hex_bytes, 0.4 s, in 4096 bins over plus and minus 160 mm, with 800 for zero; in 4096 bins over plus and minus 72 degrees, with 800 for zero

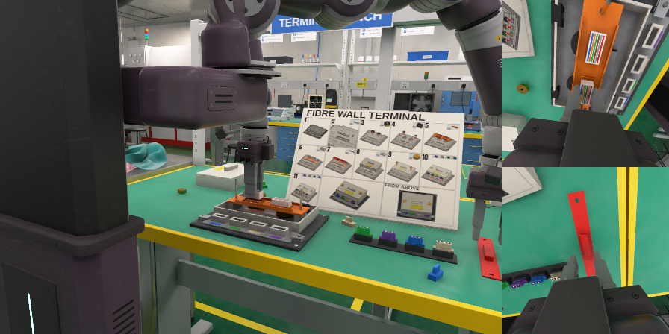R 461 259 629, 0 100 0, 87 0 -50, 32. L 11 234 842, 0 100 0, -47 0 -88, 21. Base. Camera 308, 0 21 98, 100 -2 0

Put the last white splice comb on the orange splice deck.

800800800800800800A9380B805814800800800FF1800800800
